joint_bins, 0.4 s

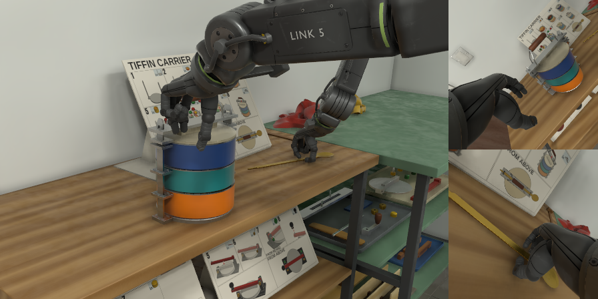R joints 55 50 -118 92 15 -64 139, 407 -343 -1, -1 -1 -100, 66 -75 1, 11, tips 14 23 91, 14 56 92, 5 37 62, -8 33 55, -18 33 50. L joints 45 59 -61 94 83 -34 -20, 557 247 214, 15 -13 -98, -74 65 -19, 46, tips 13 -10 105, 20 -69 105, 6 -69 105, -8 -34 56, -18 -33 50. Torso joints 905. Base. Camera 366 941 414, 19 -94 -29, -98 -21 3

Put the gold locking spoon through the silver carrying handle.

128 128 128 128 128 128 128 11 129 132 128 129 124 128 128 128 128 128 128 128 128 128 128 128 128 128 128 128 128 128 146 128 128 128 128 128 128 128 128 128 128 128 128 128 128 128 128 128 128 128
